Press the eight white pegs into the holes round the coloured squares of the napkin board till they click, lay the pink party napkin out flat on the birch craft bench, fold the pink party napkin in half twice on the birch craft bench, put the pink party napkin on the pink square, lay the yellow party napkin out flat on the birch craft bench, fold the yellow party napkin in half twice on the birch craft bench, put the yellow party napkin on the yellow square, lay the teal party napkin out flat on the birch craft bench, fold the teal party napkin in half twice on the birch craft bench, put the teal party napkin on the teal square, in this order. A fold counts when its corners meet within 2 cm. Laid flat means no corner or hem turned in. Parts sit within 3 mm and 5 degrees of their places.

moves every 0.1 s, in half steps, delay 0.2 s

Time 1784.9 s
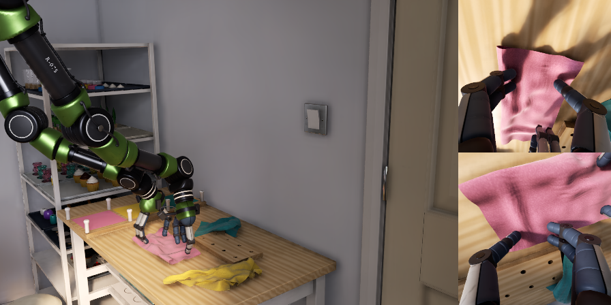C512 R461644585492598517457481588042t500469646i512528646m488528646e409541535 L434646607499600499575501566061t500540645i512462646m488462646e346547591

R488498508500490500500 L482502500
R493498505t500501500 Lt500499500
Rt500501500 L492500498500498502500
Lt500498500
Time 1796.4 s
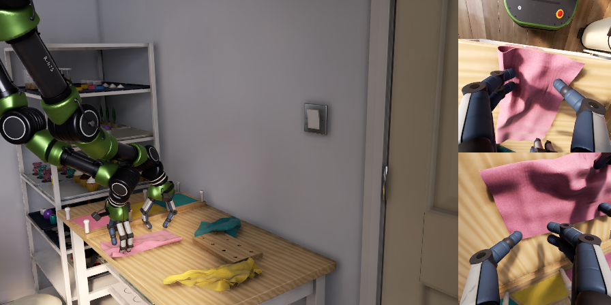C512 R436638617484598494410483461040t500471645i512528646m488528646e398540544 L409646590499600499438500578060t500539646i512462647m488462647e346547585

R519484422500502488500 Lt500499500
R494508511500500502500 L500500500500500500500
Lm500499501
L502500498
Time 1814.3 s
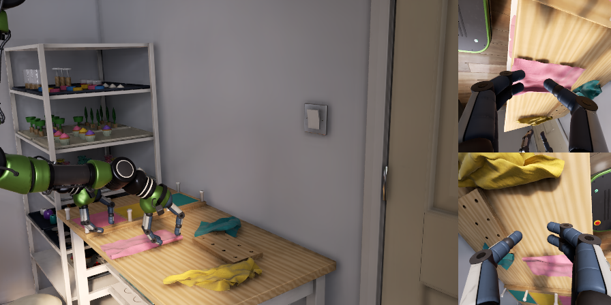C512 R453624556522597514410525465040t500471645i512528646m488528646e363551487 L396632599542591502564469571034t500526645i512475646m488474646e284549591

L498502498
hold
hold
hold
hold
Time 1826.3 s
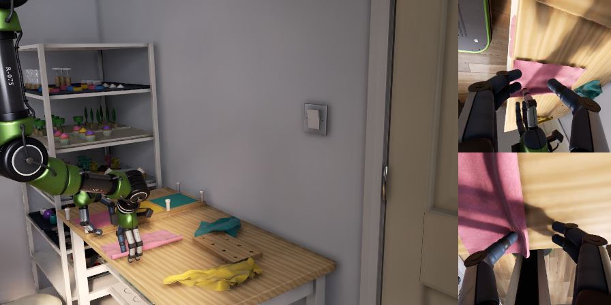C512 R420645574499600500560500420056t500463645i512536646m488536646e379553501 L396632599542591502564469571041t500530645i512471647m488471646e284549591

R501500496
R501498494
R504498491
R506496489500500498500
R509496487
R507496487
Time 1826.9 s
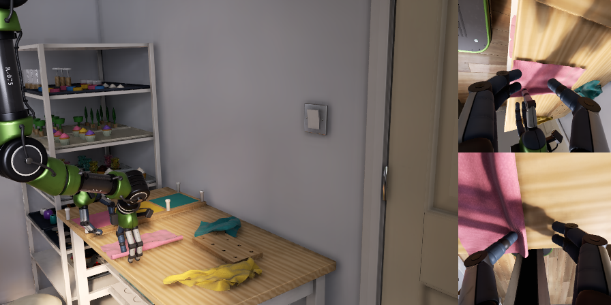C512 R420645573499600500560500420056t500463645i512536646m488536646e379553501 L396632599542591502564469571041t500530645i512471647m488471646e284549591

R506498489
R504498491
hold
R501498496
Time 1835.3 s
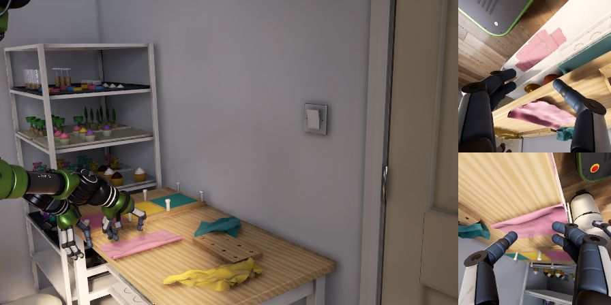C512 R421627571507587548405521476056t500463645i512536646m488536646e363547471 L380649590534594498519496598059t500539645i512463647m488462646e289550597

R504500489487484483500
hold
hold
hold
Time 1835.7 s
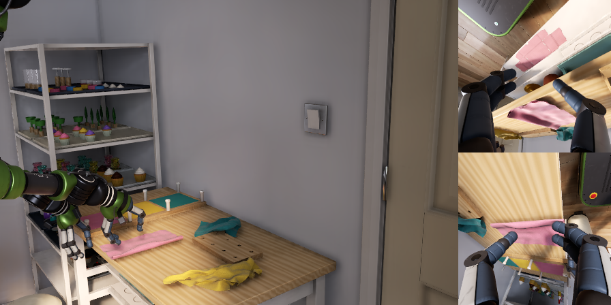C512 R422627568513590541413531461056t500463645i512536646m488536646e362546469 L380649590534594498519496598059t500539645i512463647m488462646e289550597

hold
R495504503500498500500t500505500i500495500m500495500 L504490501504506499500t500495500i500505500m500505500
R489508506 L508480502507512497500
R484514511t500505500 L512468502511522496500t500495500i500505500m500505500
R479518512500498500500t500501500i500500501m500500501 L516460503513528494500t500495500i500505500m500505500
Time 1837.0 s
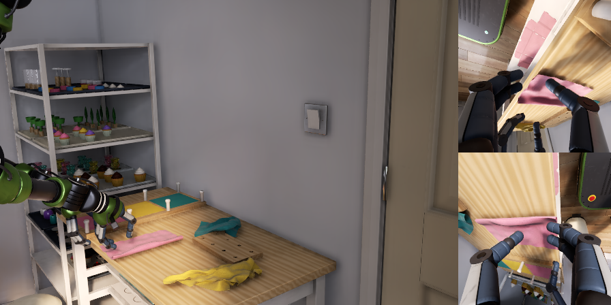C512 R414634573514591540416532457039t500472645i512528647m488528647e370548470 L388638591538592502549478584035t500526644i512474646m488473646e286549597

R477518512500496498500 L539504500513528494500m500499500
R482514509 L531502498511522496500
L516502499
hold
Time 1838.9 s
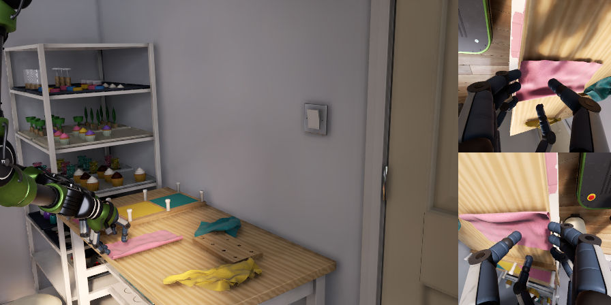C512 R409639576514590541417533455044t500469645i512530647m488530647e374549473 L398639591543590502566467567044t500531646i512470646m488470647e290550594

R500514500 L500514500
R500514500 L500514500
R500514500 L500514498
R498514500 L500514498
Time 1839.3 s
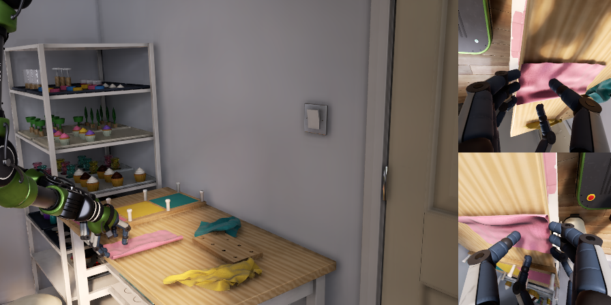C512 R409641576513591540417532455045t500468645i512531647m488531647e374549474 L398641591543590501567468567045t500532645i512470646m488469647e291551593

R498514500 L500514498
R498514500498500500500 L500514500
R500514500 L500514500
R500512500 L500514500
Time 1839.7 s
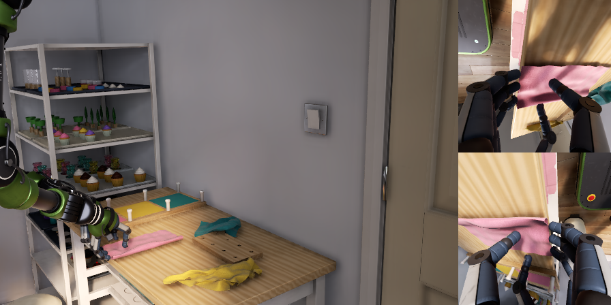C512 R409643576513591540417532455045t500468645i512531647m488531647e375550476 L398644591543590501567468567045t500532646i512470646m488469647e293551593

R498514500 L500512498
R498514500 L498514498
R498514498 L498514498
R500514498 L498514500
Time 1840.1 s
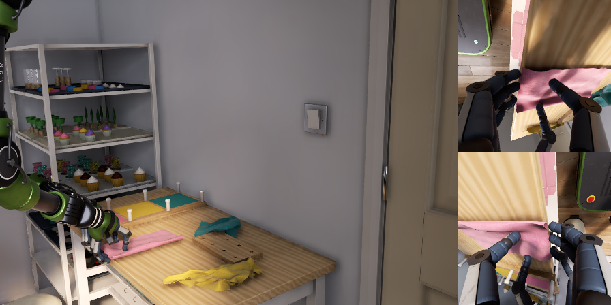C512 R409646576513591540417532455045t500468645i512531647m488531647e375550477 L399646591543590501567468567045t500532645i512470646m488469647e294551593

R500510498 L500510500
hold
hold
hold
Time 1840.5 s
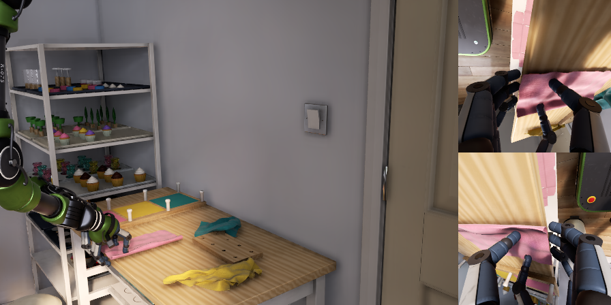C512 R409648576513591540417532455045t500468645i512531647m488531647e375550479 L399649591543590501567468567045t500532645i512470646m488469647e296552593

hold
R500500500
R500502500 L498502500
hold
R498504502 L498504498
hold
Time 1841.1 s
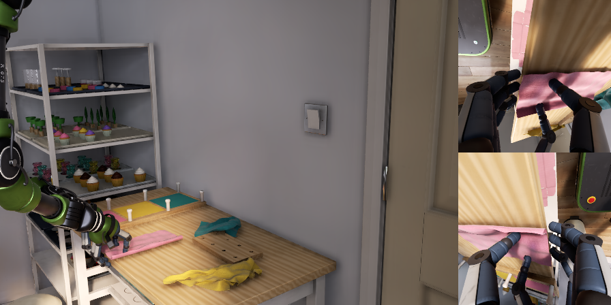C512 R409649576513591540417532455045t500468645i512531647m488531647e375551479 L399649591543590501567468567045t500532645i512470646m488469647e296552593

hold
L500502500
R500502500
hold
hold
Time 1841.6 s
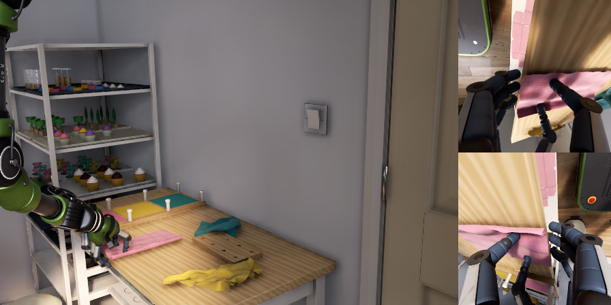C512 R409649576513591540417532455046t500468645i512531647m488531647e375551479 L399649591543590501567467567046t500533645i512470646m488469647e296552593

Rt500505500i500495500m500495500 Lt500495500i500505500m500506499
R498502500500502500500 L498502500
R498502498502502498500i500495500m500495500 L496502497500500500500m500506500
R496502497t500505500i500496500m500496500 L495502497502500498500t500495500i500504500m500504500
R495502495503500496500t500505500 L493502496502498498500m500499500
R495502495503502496500t500505500 L493502496503498496500t500494500
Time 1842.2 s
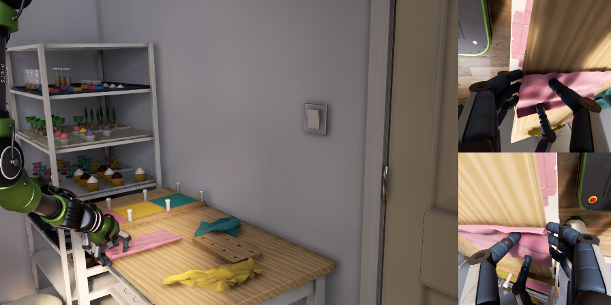C512 R409649576514590540417533456040t500469646i512526647m488526647e376551479 L399649591543590501567467567041t500532646i512474646m488474646e296552593

R495502495503502496500t500511497i500492498m500492498 L493502496503498496500t500494500
R495504495502502498500t500523492i500483495m500483495 Lt500489497i500507498m500509498
Rt500527489i500479493m500479493 Lt500477491i500517494m500520494
Rt500518493i500486495m500485495 L496504497t500471487i500522492m500525492
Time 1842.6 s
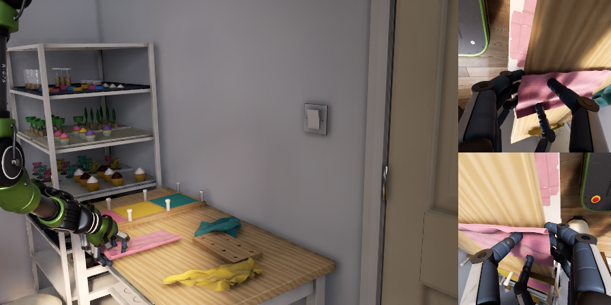C512 R409649576516589542417536457033t500473646i512523646m488523646e376551479 L398649590545589503565464567037t500529646i512476646m488473646e296552593

R500504498500500500500t500506499i500491498m500490498 Lt500479492i500516495m500518495
Rt500496504i500496500m500495500 Lt500492498i500509498m500511497
Rt500492505i500500501m500499501 L505506503500498500500t500503504i500504500m500505500
R505506503t500493504i500499500m500498500 L505506505t500507506i500501502m500502501
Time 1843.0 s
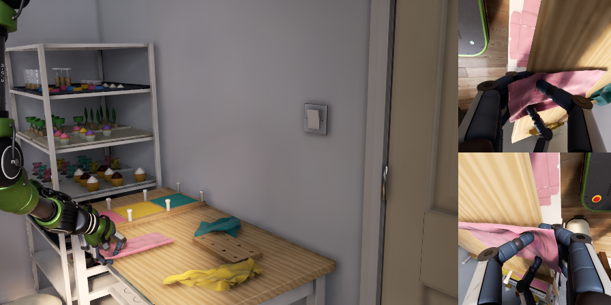C512 R407648575517589543417537458007t500491639i512514644m488515645e377550478 L397648590546589504565463567004t500508638i512488643m488486643e295551594

Rt500494504i500499501m500498500 Lt500510506i500499502m500500502
Rt500495503i500499501m500499500 Lt500509505i500500501m500501501
Rt500495503i500500501 Lt500508504
Ri500499500 Lm500501500
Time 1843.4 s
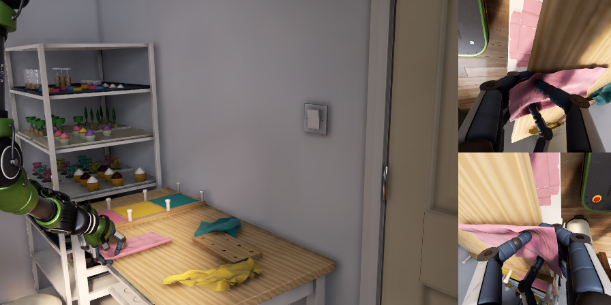C512 R407648575518589543417537458011t500487642i512515645m488515646e377550478 L396648590546589505565463567005t500509640i512487645m488486645e295551594

Lt500506503i500500501
R504506503500502500500i500500499m500499500 L505506503500500500500i500499500m500500501
R502504500503502496500t500494502i500503500m500502500 L504504503503498496500t500508504i500496501m500497501
R500502498504502493500t500494502i500505500m500504500 L500502500503498495500t500508503i500494500m500495500
R497498495506502491500t500495501m500504500 L496498499506496491500t500507503i500494501m500495500
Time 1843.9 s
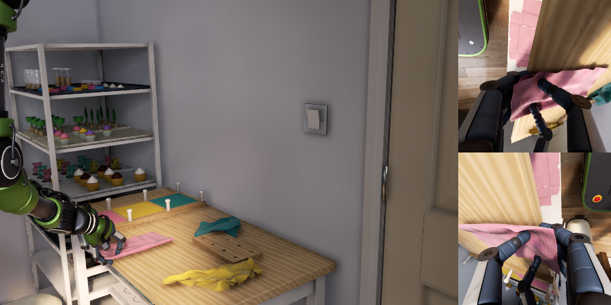C512 R407648575518588543417537458014t500485644i512516646m488516646e377550478 L396648590546588505564463567011t500514642i512486646m488485647e295551594

R495494495505504493500t500496501m500503500 L496494497506498491500t500506502
R493490493505502495500t500498500 L495488497
R493488495503502496500 L495486495t500501500
R495486495 L495486495
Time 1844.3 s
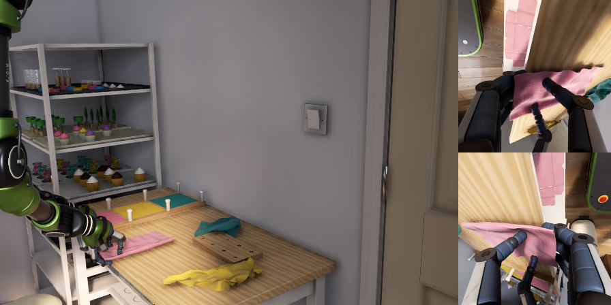C512 R407648575523586545418542461025t500478645i512520646m488520646e378550477 L396648590550586508562458567025t500522646i512480647m488480647e295551595

R495486497 L495486497
R496486497 L496486497
R496488497 L496488497
R496490497 L498490498
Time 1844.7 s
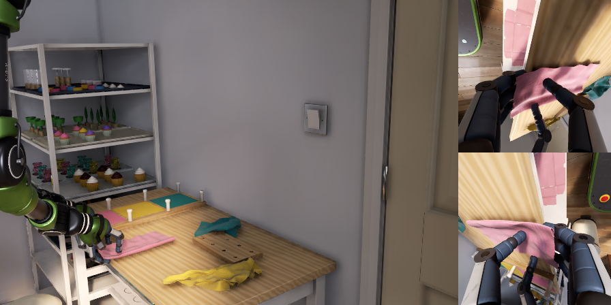C512 R407645574524586546419544461026t500478645i512520646m488521646e379550476 L395645589551586509561457566025t500522646i512479647m488479647e294551596

R496494497
hold
hold
hold
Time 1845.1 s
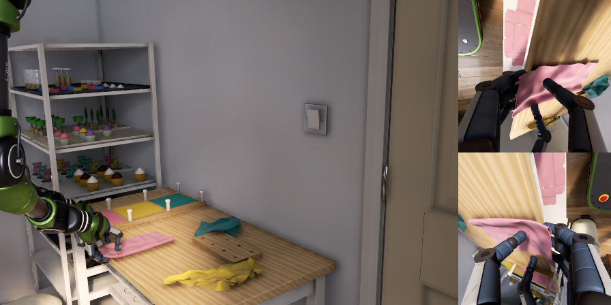C512 R406644573524586546419543461026t500478645i512520646m488521646e379549474 L395644589551586509561457566025t500522646i512479647m488479647e293551597

Rt500504500i500495500m500496500 Lt500495500i500506500m500505500
hold
Rt500504500m500496500 Lt500495500m500505500
Rt500504500i500495500m500496500 Lt500495500i500506500m500505500
Rt500504500i500495500m500496500 Lt500495500i500506500m500505500
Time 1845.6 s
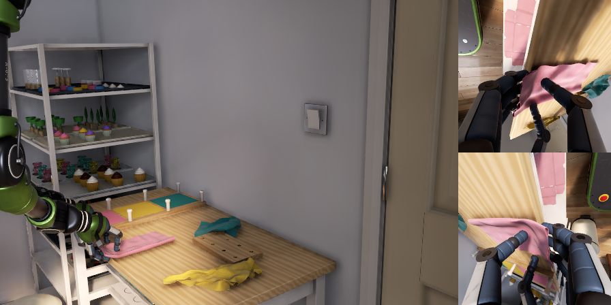C512 R406644573524586546419543461019t500481645i512517646m488518646e380549474 L395644589551586509561457566017t500518646i512484647m488483647e292551597

Rt500504500m500496500 Lt500495500i500506500m500505500
Rt500504500i500495500m500496500 Lt500495500i500506500m500506500
Rt500504500i500495500m500496500 Lt500495500i500506500m500506500
Rt500504500i500495500m500496500 Lt500495500i500506500m500506500
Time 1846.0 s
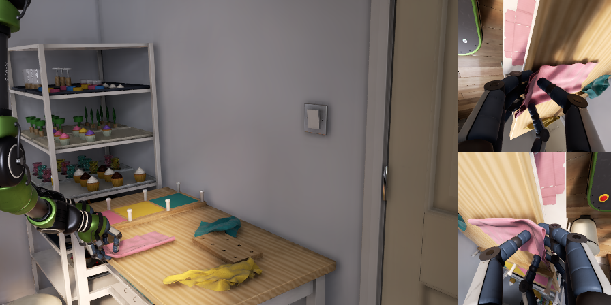C512 R406644573524586546419543461010t500485645i512512646m488514646e380549474 L395644589551586509561457566006t500513646i512490647m488488647e293551597

Rt500504500i500495500m500495500 Lt500495500i500506500m500506500
Rt500504500i500495500m500495500 Lt500494499i500506499m500506499
Rt500504500i500495500m500495500 Lt500493499m500507499
Rt500505500i500495500m500495500 Lt500495498m500504498
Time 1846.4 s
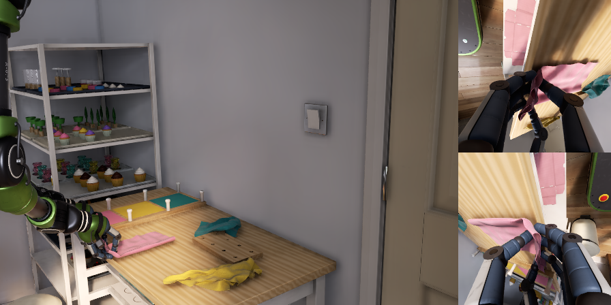C512 R406644573524586546419543461001t500490645i512507647m488509647e380549474 L395644589551586509561457566000t500509646i512495648m488493648e293551597

Ri500494500m500495500 Lt500492496i500508496m500507497
Rt500501500m500494500 Lt500489495i500511496m500510496
Rt500504498i500495497m500496498 Li500511495
Rt500509496i500492496m500494497 Lm500509496
Rt500513495i500490495m500492496 Lt500488495
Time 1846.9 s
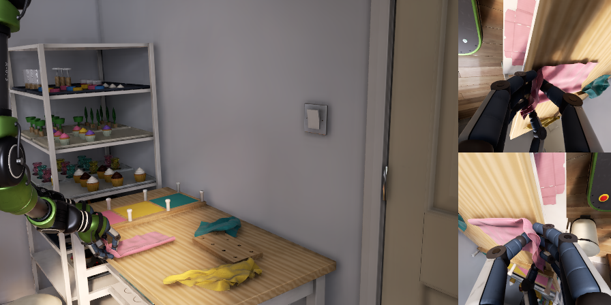C512 R406644573524586546419543461000t500490647i512504649m488506648e380549474 L395644589551586509561457566000t500509647i512495648m488494648e293551597

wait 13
R502490502500500502500t500513494i500488495m500490496 L500490502t500486493i500512494m500511495
R503482505497498504500i500487494m500489495 L502480502500500502500t500485493i500513494
R507470505497498504500t500514493 L505470505497500504500
R509464506497496505500 L507466507497500505500
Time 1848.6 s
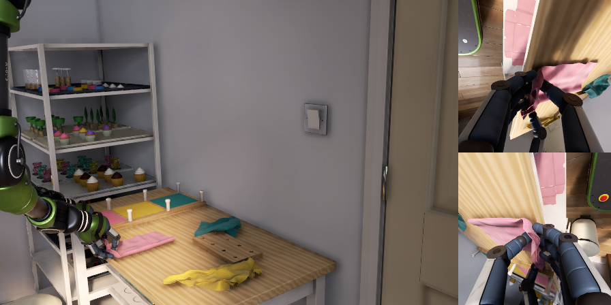C512 R406644574524586546419543461000t500492646i512505648m488506648e379549474 L395644589551586509561457566000t500509647i512495648m488495648e292551597

R513460509495496507500 L508462510495502507500
R516462509495496507500 L512460513495502507500
R520464512495498507500 L516462513495502507500
R522466513495498507500 L519464516495502507500
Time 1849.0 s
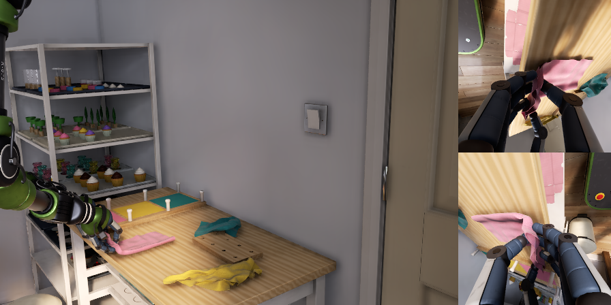C512 R407638575520587544418540459000t500492646i512504648m488505647e377548471 L396638590548587507563460567000t500509647i512495648m488495648e289550597

R523468517495498507500 L521466518495504507500
R525468519495498507500 L524468521495504507500
R529472520494498509500 L526472522494502509500
R531474520494498509500 L528474524494502509500
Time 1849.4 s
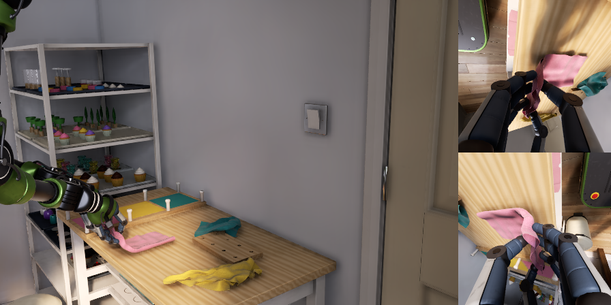C512 R411633577515590541417534456000t500492646i512504648m488505647e374548471 L399632592544590503565465567000t500509647i512495648m488495648e288550594

R533478521492496509500 L530478524494502509500
R534480523492496509500 L534482525494504509500
R536482523494496509500 L533484527494504509500
R534484523494498509500 L533486527494504509500
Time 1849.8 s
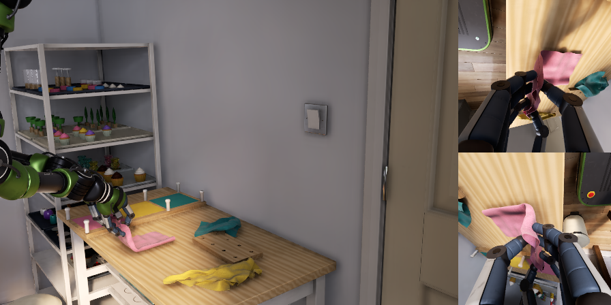C512 R415629581510592538416528454000t500492646i512504648m488505647e371549475 L404628596540592499568471567000t500509647i512495648m488495648e290550591

R530488522495498507500 L528488522495502507500
R523490517495498505500 L521492516495502505500
R515494509 L510496510497500504500
R505496503 L503498505
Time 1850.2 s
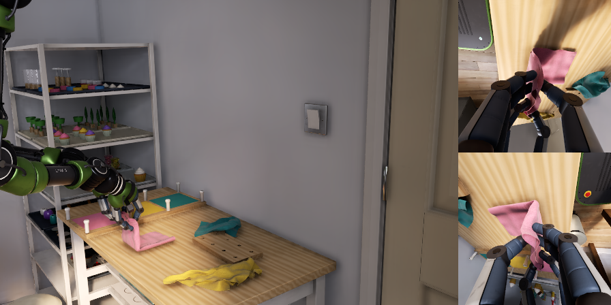C512 R421626585505593535416523451000t500492646i512504648m488505647e371551481 L410626600535593495571477567000t500509647i512495648m488495648e295552589

hold
hold
hold
hold
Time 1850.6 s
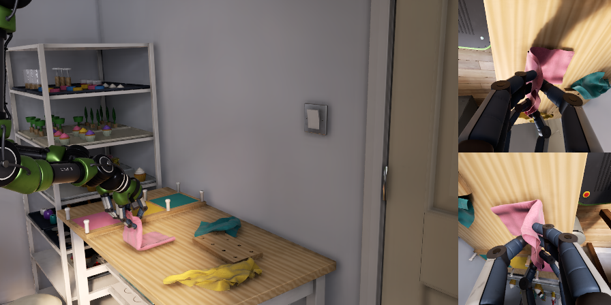C512 R423625586503594534416521450000t500492646i512504648m488505647e371551484 L411625601534594493571479567000t500509647i512495648m488495648e297552588

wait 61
R502500500500500502500 L500500502
R505502503 L503502505500500502500
R509502506498500502500 L507504507
R511504506498500502500 L511506508497502504500
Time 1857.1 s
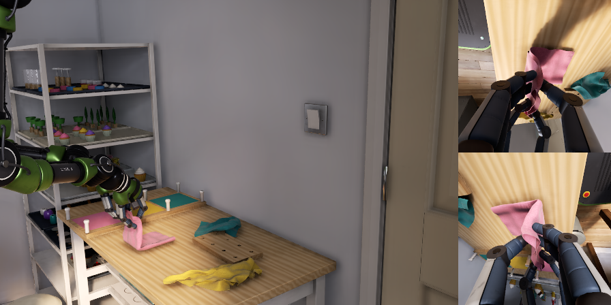C512 R423625586503594534416521450000t500492646i512504648m488505647e371551484 L411625602534594493571479567000t500509647i512495648m488495648e297552588

R511504506497500504500 L511506508
R509506506497500504500 L511506508497500504500
R509504506 L509506508499500504500
R509504508498500502500 L509504508499500504500
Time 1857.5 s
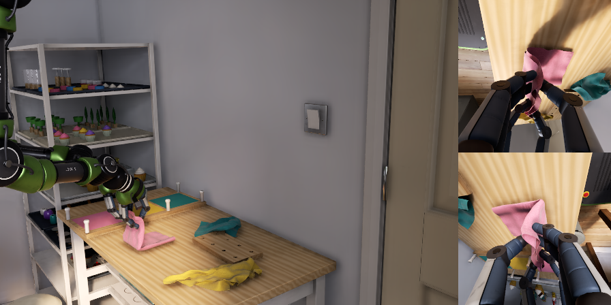C512 R425626588501594533416519450000t500492646i512504648m488505647e372552486 L413626603532594492572481567000t500509647i512495648m488495648e300552588

R509504506497500504500 L509504508
R511506508 L509504508497502504500
R511504508497500504500 L511504508
R511504508 L511502508
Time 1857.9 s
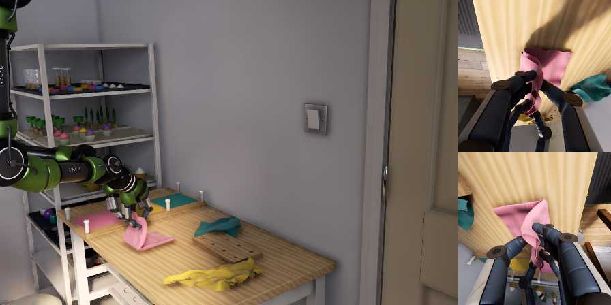C512 R426627589500595532415517449000t500492646i512504648m488505647e373552489 L415627604530595491573483567000t500509647i512495648m488495648e303553588

R509504506498498502500 L511502508500500502500
R509504508498498502500 L509502508499500504500
R511502508 L509504508497502504500
R511504508497500504500 L509504508497502504500
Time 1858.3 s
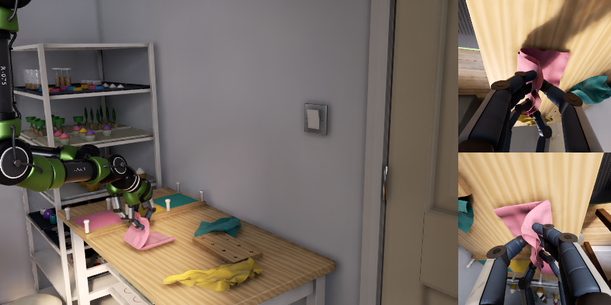C512 R428628590498595530415515449000t500492646i512504648m488505647e374553492 L417628606529595490573485566000t500509647i512495648m488495648e306553588

R511504508 L509504508
R510504510497500504500 L509504508500500502500
R510504510 L509504508497500504500
R509506508499500504500 L509504508
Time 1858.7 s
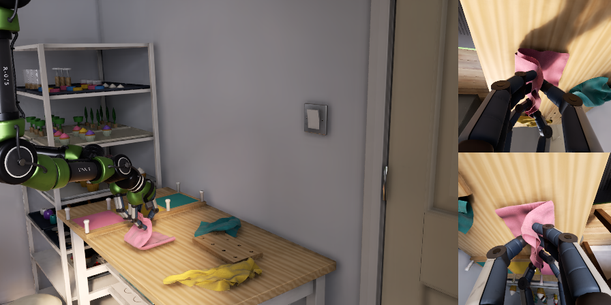C512 R430629592496596529415512448000t500492646i512504648m488505647e376553495 L418629607527596488574487566000t500509647i512495648m488495648e309553588

R509506506 L509504508497502504500
R509506508498498502500 L509506506
R509506508498498502500 L509506506
R509508506498498502500 L509506506500500502500
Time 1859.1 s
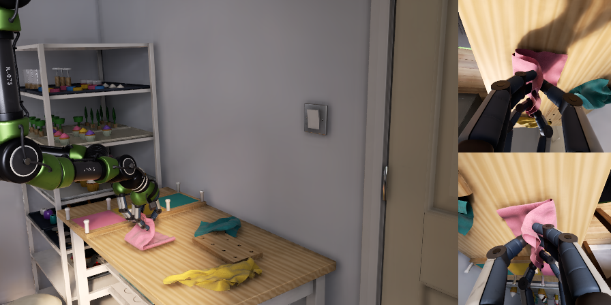C512 R432630594495596528415510448000t500492646i512504648m488505647e377553498 L420630609525596487575490566000t500509647i512495648m488495648e312553589

R509508506t500513494 L507506505498500502500
R509508506499500504500 L505508507
R509506506 L507508507498502502500
R509508506497500504500 L507508505499502504500
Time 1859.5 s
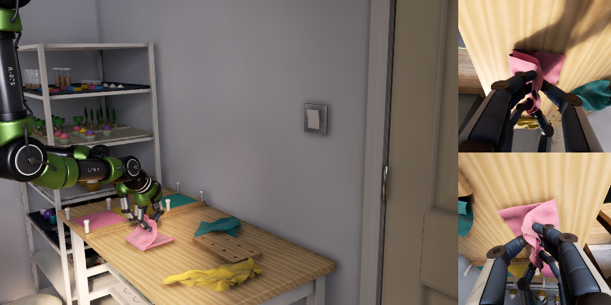C512 R433631595493596527416509447000t500492646i512504648m488505647e379553501 L422631610524596486575491565000t500509647i512495648m488495648e314553589

R509508506 L507508505
R509508506 L505508505499500504500
R509508504498498502500 L505508505498500502500
R507508504 L505510503498500502500
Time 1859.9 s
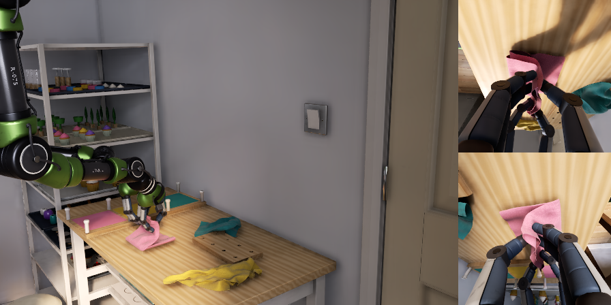C512 R435633596491596526416507447000t500492646i512504648m488505647e381553503 L423633611522596485576493565000t500509647i512495648m488495648e317553590

R507508504498500502500 L507510505498500502500
R507508504497500504500 L507510505
R507508505 L507510505499502504500
R507510504 L507510505
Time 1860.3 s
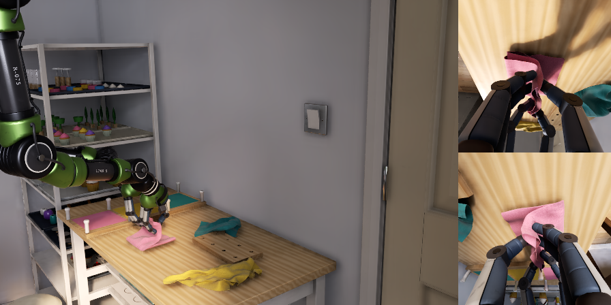C512 R436635597490596525416505446000t500492646i512504648m488505647e382553506 L424635612521596484576495565000t500509647i512495648m488495648e320553591

R507510505500498502500 L507510505497502504500
R507508505497498504500 L505510505
R505510503 L504510503497500504500
R505510503497500504500 L504510503
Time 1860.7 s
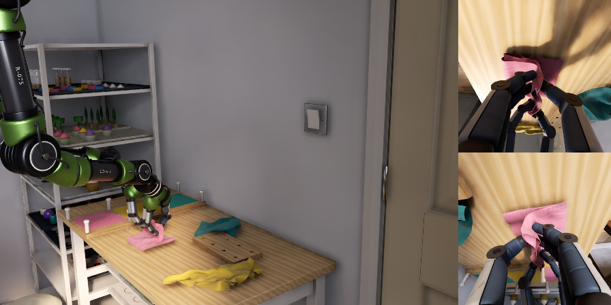C512 R438636598489597524416503446000t500492646i512504648m488505647e384553508 L426637613519597483577497564000t500509647i512495648m488495648e323553592

R505510503 L502512502497500504500
R507510505497500504500 L504512503
R505512503497498504500 L503512505497502504500
R507510504 L503510505
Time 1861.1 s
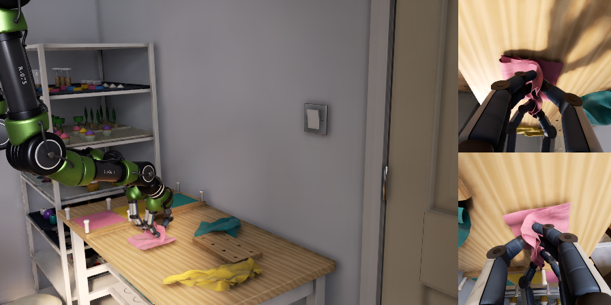C512 R439638599487597522416501445000t500492646i512504648m488505647e386552511 L427639613517597481577499564000t500509647i512495648m488495648e326552592

L502508502
R502502500500500502500
hold
hold
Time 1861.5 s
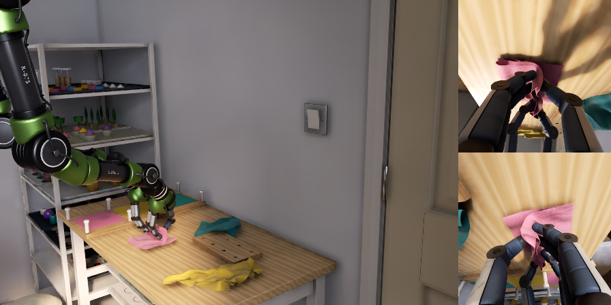C512 R440640600485597521417499445000t500492646i512504648m488505647e388552514 L427641614515597480577501564000t500509647i512495648m488495648e329552593

hold
hold
hold
hold
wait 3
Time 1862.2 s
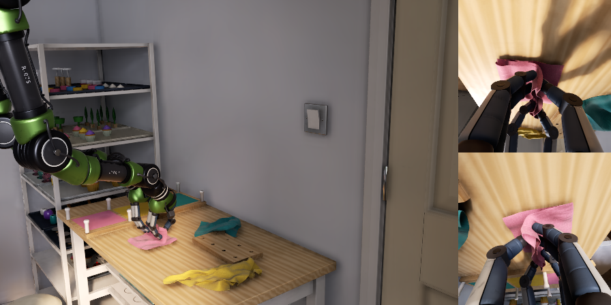C512 R440640600484597521417498445000t500492646i512504648m488505647e388552514 L428641614515597480577501564000t500509647i512495648m488495648e329552593

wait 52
R504498503t500511495i500490495m500492496 L503498505t500487494i500511495m500509496
R507498505t500499498i500503498m500504499 L507498507t500500498i500498498m500496499
R511498508t500481500i500521500m500521500 L511498508t500518499i500480499m500480499
R511496508t500473499i500527499m500524499 L511496508t500526499i500477499m500473499
R511496508t500475500i500527500m500525500 L513496509t500525500i500473500m500474500
R509498508t500486499i500516499 L511496508t500514500i500483500m500485500
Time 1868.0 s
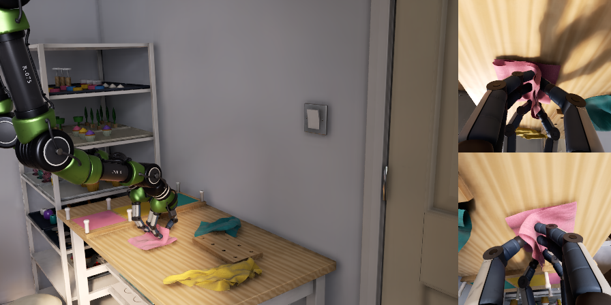C512 R442640601484597521417498445013t500484646i512513647m488514647e389552515 L429641615515597480577501564012t500516646i512487647m488486647e330551594

R511498508t500495500m500508500 L511498506
R511496508 L511498508
R513496509 L513498509500500500500
R511498508 L511498508
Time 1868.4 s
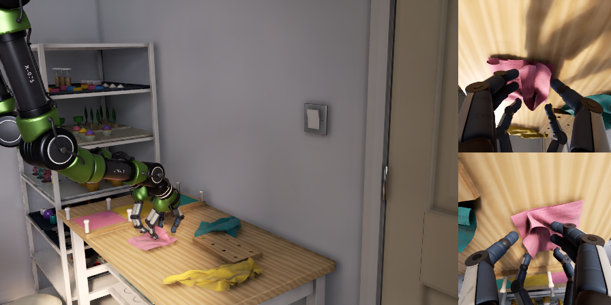C512 R443640602484597521417498445052t500465645i512534647m488534647e391551517 L431641617515597480577501564051t500535646i512466647m488467647e332551595

R507498505 L507498505
hold
hold
R500498500
